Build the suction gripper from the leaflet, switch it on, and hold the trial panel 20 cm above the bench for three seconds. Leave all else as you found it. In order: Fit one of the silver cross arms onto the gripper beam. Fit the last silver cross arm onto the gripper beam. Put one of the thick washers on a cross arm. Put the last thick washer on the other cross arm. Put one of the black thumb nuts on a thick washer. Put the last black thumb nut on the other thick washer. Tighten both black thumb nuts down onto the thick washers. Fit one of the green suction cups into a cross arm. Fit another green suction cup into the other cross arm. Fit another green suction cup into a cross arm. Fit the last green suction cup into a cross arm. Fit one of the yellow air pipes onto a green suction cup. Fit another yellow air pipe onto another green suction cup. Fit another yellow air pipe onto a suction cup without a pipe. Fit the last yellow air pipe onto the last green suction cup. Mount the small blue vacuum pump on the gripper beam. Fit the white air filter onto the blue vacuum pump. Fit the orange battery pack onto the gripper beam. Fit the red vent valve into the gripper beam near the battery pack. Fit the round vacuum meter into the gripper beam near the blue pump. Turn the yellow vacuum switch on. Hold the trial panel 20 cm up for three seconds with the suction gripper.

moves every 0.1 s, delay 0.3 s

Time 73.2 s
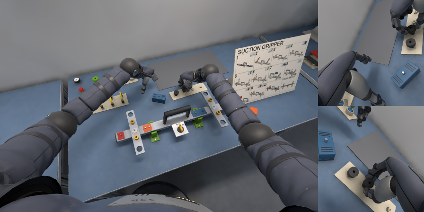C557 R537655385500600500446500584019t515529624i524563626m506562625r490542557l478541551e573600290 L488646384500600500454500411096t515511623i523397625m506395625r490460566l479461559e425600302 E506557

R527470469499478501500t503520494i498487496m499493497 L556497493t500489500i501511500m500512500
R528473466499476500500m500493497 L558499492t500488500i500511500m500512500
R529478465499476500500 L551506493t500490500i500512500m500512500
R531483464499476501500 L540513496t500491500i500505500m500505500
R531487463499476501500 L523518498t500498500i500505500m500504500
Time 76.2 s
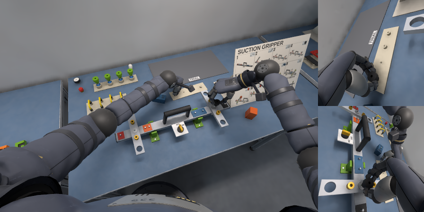C556 R568635348500600500402500522019t515528624i524563625m507562625r490543556l478541551e606597270 L526658380500600500454500411020t515469624i523435625m506435624r490460562l479461556e456600304 E506557

R499505499 L475465471500503500500
L469467461499505500500
L463472454499506500500r500499498l500499499e448507485
L460476452499506500500
L460482452499507500500
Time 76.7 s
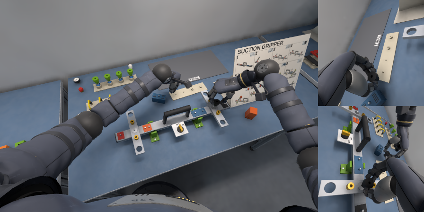C557 R567635348500600500402500522019t515528624i524563625m507562625r490543556l478541551e606597270 L518641371500600501451501413020t515470624i523435625m506436625r490459558l479460553e444602303 E506557

L461485453499507501500r499499499l500499499
R500500500 L462487452499507501500
L463488451499507500500
L462492450499506500500
L462496451499506500500
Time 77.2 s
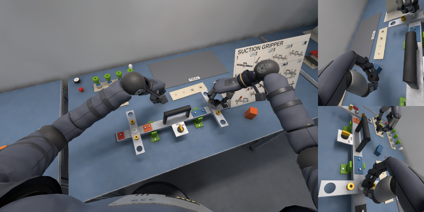C556 R567635348500600500402500522019t515528624i524563625m507562625r490543556l478541551e606597270 L498630347500600502442501419019t514470624i523435625m506436625r490458556l478459551e417605292 E506557

L466504456498505500500
L473513464
L483519478499502501500
L492520490
L497514497
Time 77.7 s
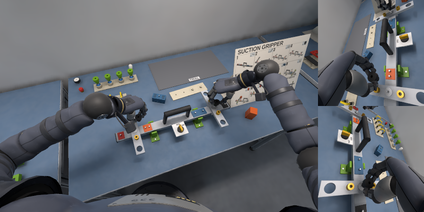C556 R567635348500600500402500522019t515528624i524563625m507562625r490543556l478541551e606597271 L479629323501600501434501425019t514470624i523435625m506436625r490458556l478458551e392599275 E506557

hold
hold
hold
hold
hold
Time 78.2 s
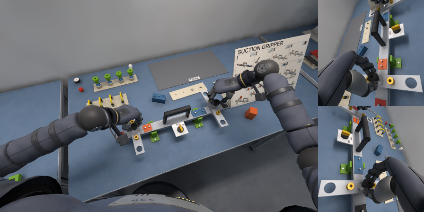C556 R567635348500600500402500522019t515528624i524563625m507562625r490543556l478541551e606597270 L475635318500600500433500426019t514470624i523435625m506436625r490458556l478458551e386597267 E506557

L501500501
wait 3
R500502500502500503500 L499501500500500499500
R501504500503500505500 L498503500501500498500
R502503500
L500501500
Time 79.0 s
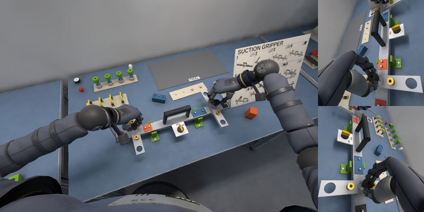C556 R567635348500600500402500522019t515528624i524563625m507562625r490543556l478541551e606597270 L475635318500600500433500426019t514470624i523435625m506436625r490458556l478458551e386597268 E506557

hold
hold
hold
hold
R499500499
